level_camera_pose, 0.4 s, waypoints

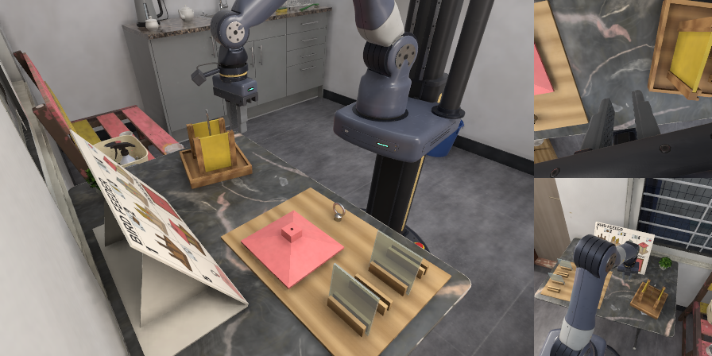R -85 342 732, -1 100 0, -71 -1 70, 24. Base. Camera 545, -2 57 82, 100 4 0
R479586433499600500429499570024 B500500500

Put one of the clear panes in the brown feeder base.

R502588409500600500406500534024
